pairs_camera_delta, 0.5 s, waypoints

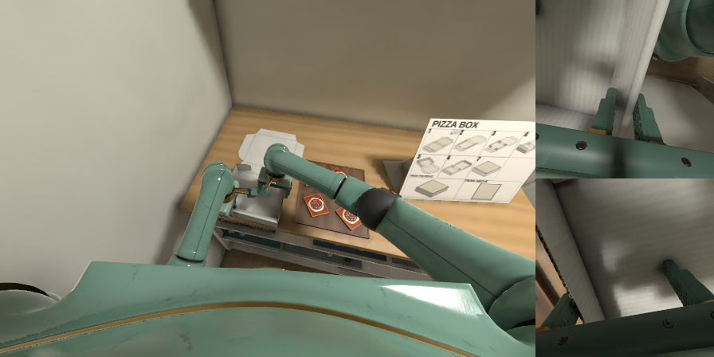R 24 52 707, -2 54 84, -97 -22 11, 95. L -127 112 638, 1 54 84, -25 82 -52, 21. Base. Camera 1513, 0 -55 -83

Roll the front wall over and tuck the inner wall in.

R: position x=+2 y=+5 z=+5 rotation rx=-0.5 ry=+1.0 rz=-0.6 grip=+1 | L: position x=+0 y=+0 z=+0 rotation rx=-0.3 ry=+0.0 rz=+0.0 grip=-10 | base forward=+0 left=+0 turn_left=+0.0
